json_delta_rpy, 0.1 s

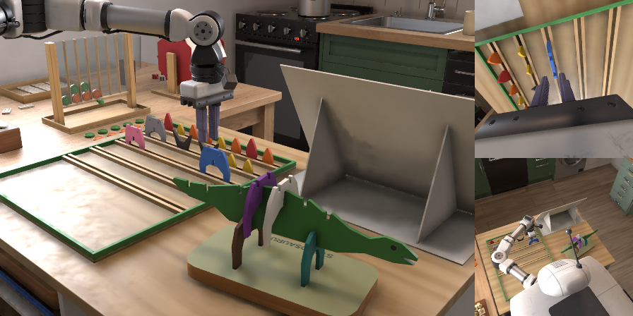R 772 -135 108, 0 0 -100, -100 9 0, 21. Base. Camera -56 -838 487, 74 56 -37, 60 -80 0

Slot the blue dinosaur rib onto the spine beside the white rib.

{"arm": {"position": {"x": -0.8, "y": -0.6, "z": -9.0}}}
